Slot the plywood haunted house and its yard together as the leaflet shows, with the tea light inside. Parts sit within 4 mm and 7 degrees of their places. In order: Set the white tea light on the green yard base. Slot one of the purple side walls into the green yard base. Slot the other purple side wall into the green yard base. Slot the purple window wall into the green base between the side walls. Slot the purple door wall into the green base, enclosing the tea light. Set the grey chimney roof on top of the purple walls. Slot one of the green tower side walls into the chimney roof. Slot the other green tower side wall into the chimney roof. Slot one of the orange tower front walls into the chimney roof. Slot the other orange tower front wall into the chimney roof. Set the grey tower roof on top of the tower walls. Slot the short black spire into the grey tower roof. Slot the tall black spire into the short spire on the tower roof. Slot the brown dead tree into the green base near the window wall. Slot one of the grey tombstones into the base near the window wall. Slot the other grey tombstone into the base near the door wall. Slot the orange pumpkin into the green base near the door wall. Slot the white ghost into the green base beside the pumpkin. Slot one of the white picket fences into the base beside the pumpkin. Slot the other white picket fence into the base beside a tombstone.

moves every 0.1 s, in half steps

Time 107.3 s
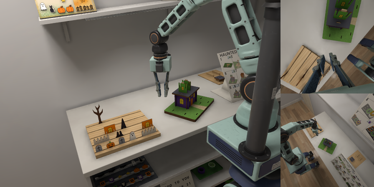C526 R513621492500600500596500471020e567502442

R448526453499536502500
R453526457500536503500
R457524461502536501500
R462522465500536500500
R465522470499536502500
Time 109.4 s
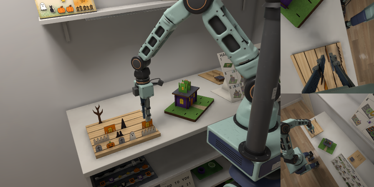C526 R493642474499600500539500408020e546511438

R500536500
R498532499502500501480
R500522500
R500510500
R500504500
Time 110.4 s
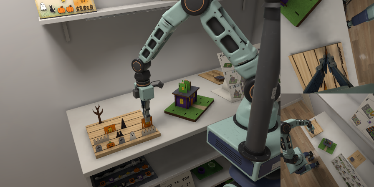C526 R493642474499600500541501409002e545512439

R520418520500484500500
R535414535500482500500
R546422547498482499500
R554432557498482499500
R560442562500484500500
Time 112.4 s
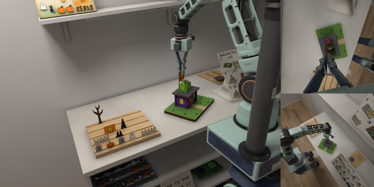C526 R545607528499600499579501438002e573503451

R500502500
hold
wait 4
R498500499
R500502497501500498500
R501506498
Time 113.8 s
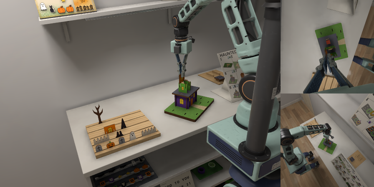C526 R545611527499600500578500438002e573504452

R500512500
R500510500
R500510500
R500510500
R500510500
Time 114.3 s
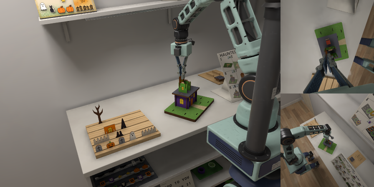C526 R545614527499600500578500438002e572504453

R500512500
R500512500
R500510500
R500510500
R502510501
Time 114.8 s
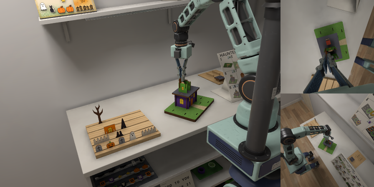C526 R545617527499600500578500438002e571505454

R502512501
R501512498
R500512497
R498510499
R499510502
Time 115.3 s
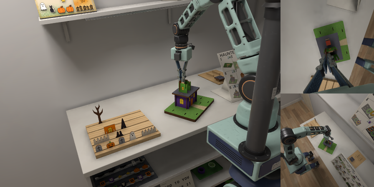C526 R545620527499600500578500438002e571506455

R499510502
R500512500
R501510498
R500510500
R500510500
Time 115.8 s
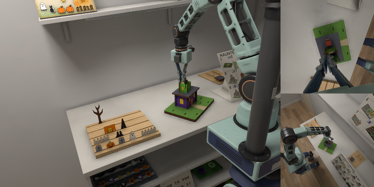C526 R545623527499600500578500438002e570507456

R500508500
R502506501
hold
hold
R500500500
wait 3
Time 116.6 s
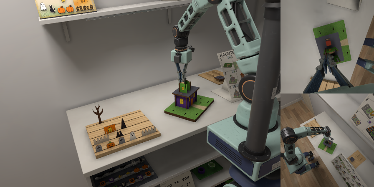C526 R545623527499600500578500438002e570507456

R500500500500500500514
R500500500500500500506
hold
hold
R499494502
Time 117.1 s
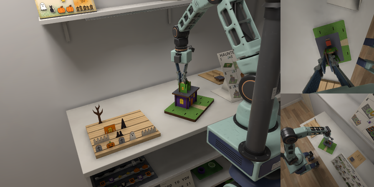C526 R545623527499600500578500438012e570507456

R500480503
R500464500
R494450495500506500500
R478450486500512500508
R449462470500516500500
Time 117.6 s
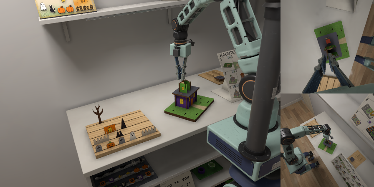C526 R543613526499600500576501434012e572504452

R425478455500516500500
R412492449500514500500
R409504446498512499500
R409512446498512499500
R409516446499510502500
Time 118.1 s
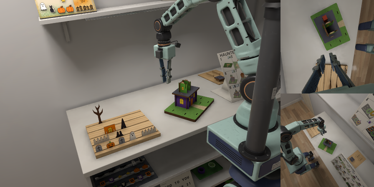C526 R520611513500600500566500425020e565504446

R410518445500508503500
R412518446502508501500
R412520446500508500500
R412522446499508502500
R410524445499508502500
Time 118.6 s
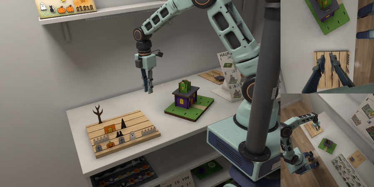C526 R495617498500600500560500420020e553508444

R410524445499506502500
R410526445502506501500
R409528446502508501500
R410528445500508503500
R411530448500508503500
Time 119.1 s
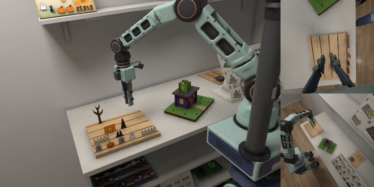C526 R470624483500600500554500416020e538518441

R412530449500510503500
R415534449499512502500
R420540453500514500500
R436544461502516501500
R460540476500514503500
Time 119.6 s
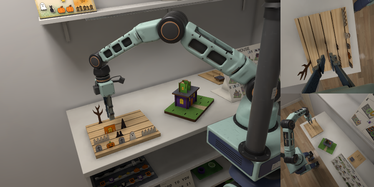C526 R448634470500600501543500410020e523533436

R482530490500508503500
R494520498
R498512499
R503506500
R502502501
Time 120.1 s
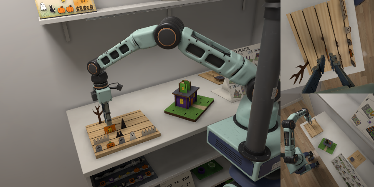C526 R446640468500600501540501408020e521536436

hold
hold
hold
R500514500
R500528500
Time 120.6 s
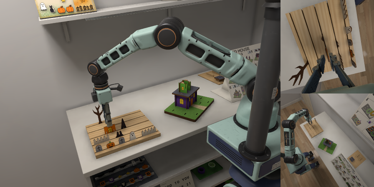C526 R446641468499600501540501408020e521536436

R500538500
R500536500499502502480
R500524500
R501510498500500500500
R500502500
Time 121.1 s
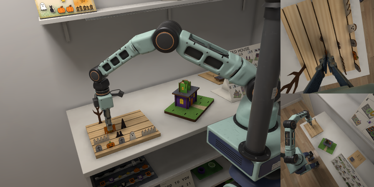C526 R446648468499600500539501408003e519539437

hold
hold
R500482500
R502460501500498500500
R507432504500492500500
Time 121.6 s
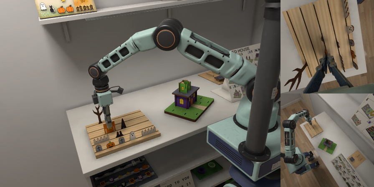C526 R446642468499600500541501409002e520537437

R515414507500486500500
R532408514500484500500
R547412525498484499500
R561422533498484499500
R571434537500484497500
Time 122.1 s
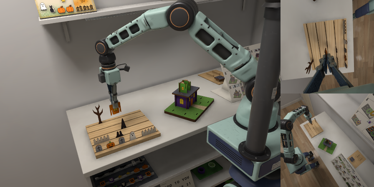C526 R458619475498600500554501416002e532522437

R578444541500484497500
R583450544500486497500
R586460547501488498500
R586466547500488500500
R589470547498490499500
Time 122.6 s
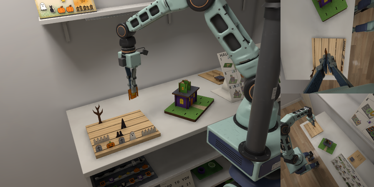C526 R481607487498600500564501423002e549509439

R592472549500492497500
R591476551500492497500
R589478550500490497500
R589478550501490498500
R589480550500490500500
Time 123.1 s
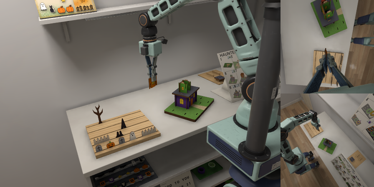C526 R506600500498600500571501429002e564502439

R583484544498486499500
R571490540500486497500
R546498526501488498500
R524506512501490498500
R509506505501494498500
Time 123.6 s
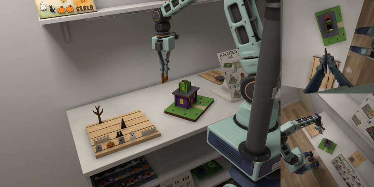C526 R520599508499600500578501438002e570500440

hold
hold
hold
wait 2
B500496500
B500490500
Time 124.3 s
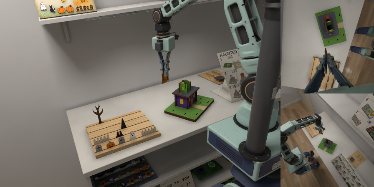C526 R521599508499600500578501438002e571500441

B500484500
B500478500
B500472500
B499469500
B499467500
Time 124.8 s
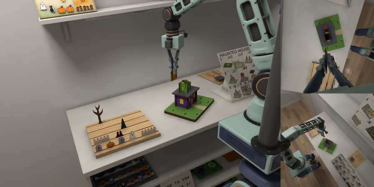C526 R534599514499600500578501438002e582500446

B500467500
B500468500
B500470500
B500473500
B500478500
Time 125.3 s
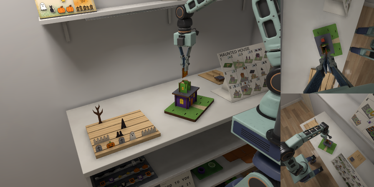C526 R549599521499600500578501438002e598500453

B500484500
B500490500
hold
hold
R497516497 B500500500
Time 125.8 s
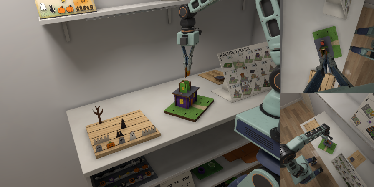C526 R552600522499600500578501438002e602500455

R497530497
R497536497
R497534497
R500522497
R501512498
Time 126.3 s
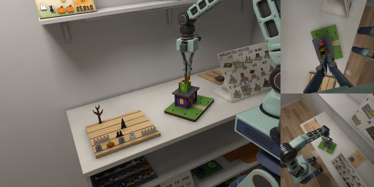C526 R552608522499600500578501438002e600502457

hold
hold
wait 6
R500502500
R498504499
R498508499
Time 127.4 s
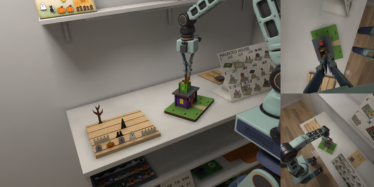C526 R552608522499600500578501438002e600502457

R500510500
R500512500
R500512500
R500510500
R500510500
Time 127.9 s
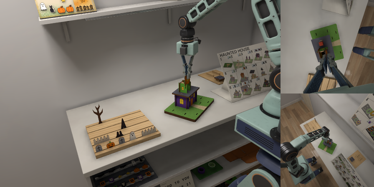C526 R552611522499600500578501438002e599502458

R500512500
R500512500
R500510500
R500510500
R500510500
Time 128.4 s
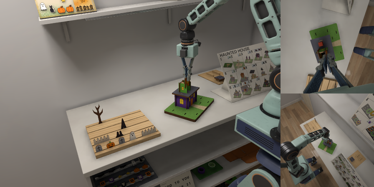C526 R552615522499600500578501438002e598503459

R500510500
R500510500
R500512500
R500512500
R500512500
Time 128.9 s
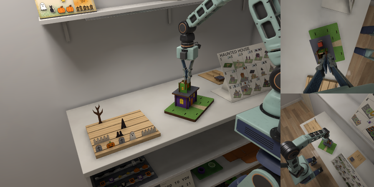C526 R552618522499600500578501438002e597504460

R500512500
R500510500
R500510500
R500510500
R500510500
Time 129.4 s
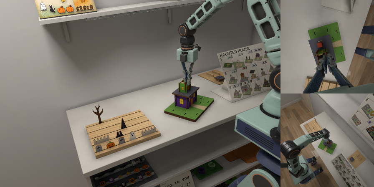C526 R552621522499600500578501438002e596504461

R501510498
R501512498
R500512500
R499510502
R500506500
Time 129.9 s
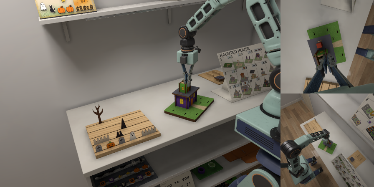C526 R552623521499600500578501438002e595505462

R500506500
hold
hold
R500500500500500500500
hold
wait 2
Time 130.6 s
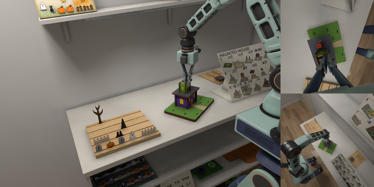C526 R552623521499600500578501438002e595505461

R499500502500500500514
R499500502500500500506
R500500500
hold
R500494500
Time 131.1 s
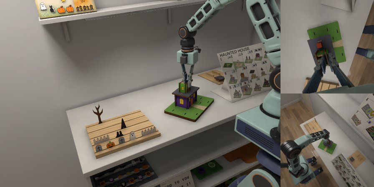C526 R552623521499600500578501438012e595505462

R500482500
R500466503498502499500
R502454507498504499500
R504456520500506500540
R511470546500508500540
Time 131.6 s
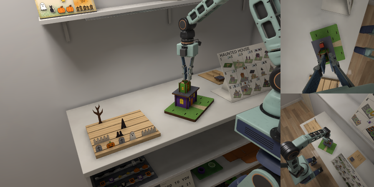C526 R552613525499600500576501435020e598503460

R516492571500510500540
R519510589500510500540
R525518594500510500533
R529524596500510500500
R536526591501512498500
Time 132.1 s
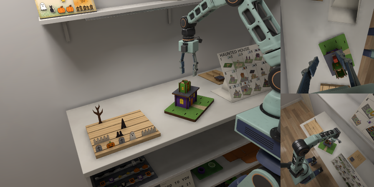C526 R559617550500600499569499428072e593512474

R545524586503512500500
R556522582502512501500
R566522577502510501500
R570522572503510500500
R572520567503510500500
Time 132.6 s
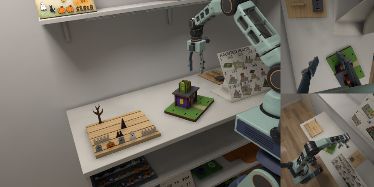C526 R576623571500600499561500421072e596522489

R576520565502510501500
R579518562502508501500
R581518559501508498500
R582518554501508498500
R582520554502508501500
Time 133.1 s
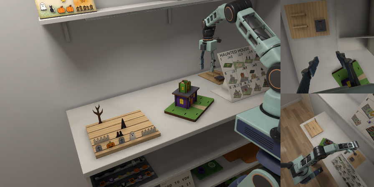C526 R599628587499600499555500416072e604532502

R584520556502508501500
R584524556501508498500
R581532553501510498500
R573542549503512500500
R565552544503512500500
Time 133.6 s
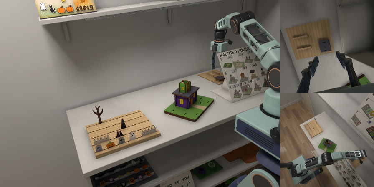C526 R621637602499600500546500411072e616548514

R548556533500512500500
R524548518500508500500
R506534505
R500520500503502500500
R500514500
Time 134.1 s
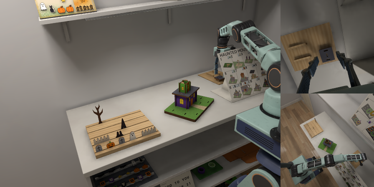C526 R626647605499600500542500409072e621559519

hold
hold
hold
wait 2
R500508500500498500500
R502516501
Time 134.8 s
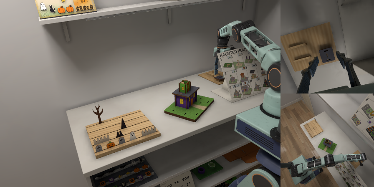C526 R626648605499600500542500409072e620559519

R503522500
R503522500500500500472
R500516500
R499508502
hold
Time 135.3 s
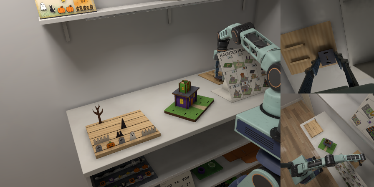C526 R626652605499600500542500409055e621562519

hold
hold
R497484497500498500500
R491464495500494500500
R472444484500490500500
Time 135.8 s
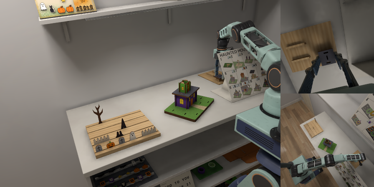C526 R625649605499600500544501410054e620559518

R451438468500488500500
R431440457500488500500
R424450451498488499500
R418462448498490499500
R416468447497492500500
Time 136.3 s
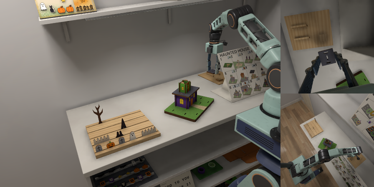C526 R607634593500600501554501416054e609539508

R415472446497492500500
R413474445499492502500
R415476443500492500500
R416476441498492499500
R416476439497492500500
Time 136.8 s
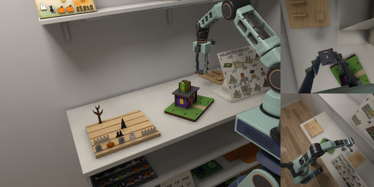C526 R583627578500600501560501420054e598527496

R421474435499492502500
R426472432500490500500
R429470429500490500500
R432468426497490500500
R440466423497488500500
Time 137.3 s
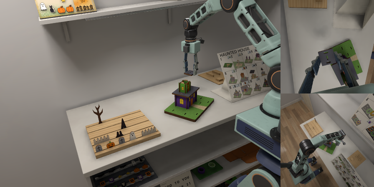C526 R562619559499600501567501426054e593517482

R451464416498488499500
R459462410500488500500
R468464407499488502500
R476468408497490500500
R479484419498490499500
